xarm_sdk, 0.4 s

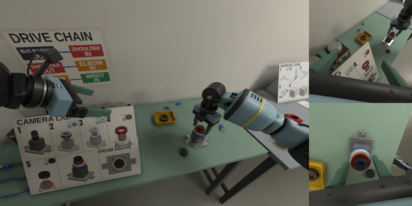R 535 -251 102, 0 0 -100, -86 -50 0, 59. L 456 168 336, 59 -51 -63, -73 -67 -14, 110. Base. Camera 162 -3 547, 80 -3 -60, -4 -100 0
right.set_servo_cartesian([534.9, -250.9, 102.4, -180.0, -0.2, -59.7])
right.set_gripper_position(454)
left.set_servo_cartesian([456.4, 167.5, 335.7, -167.4, -50.0, -57.3])
left.set_gripper_position(850)
base.move(0.0, 0.0, 0.0)

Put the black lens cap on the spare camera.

right.set_servo_cartesian([534.7, -250.9, 121.3, -179.6, -0.5, -58.6])
left.set_servo_cartesian([456.4, 167.5, 335.6, -167.4, -50.0, -57.2])
